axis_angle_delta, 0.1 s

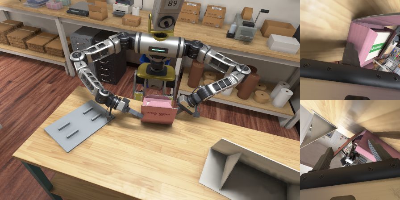R 483 -48 61, 10 93 -37, -70 -19 -69, 90. L 409 130 26, 3 -61 -79, 4 -79 61, 0. Base. Camera 1106 27 750, -73 -4 -68, -11 99 7

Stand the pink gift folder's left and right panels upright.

right position: -0.9 0.7 0.1; rotation: 0.36 -0.72 0.60 10.1; gripper: 8.5
left position: 0.1 -0.5 0.1; rotation: -0.93 -0.34 -0.15 0.8
base: 0.0 0.0 0.0
